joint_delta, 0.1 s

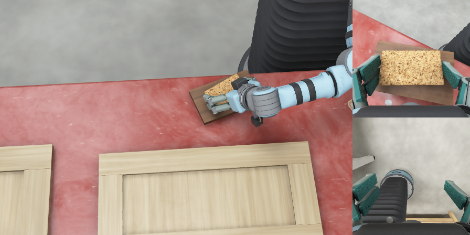R joints 70 0 46 0 -115 0, 552 -212 1026, 0 0 -100, 0 -100 0, 120. L joints 3 65 76 105 -77 -79, 375 425 937, 32 -56 -76, -87 -50 0, 110. Torso joints 389. Camera 518 1169 2298, 0 -44 -90, -100 5 -2

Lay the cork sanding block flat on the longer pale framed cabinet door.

R500500499500500500500 L500501501501500501489
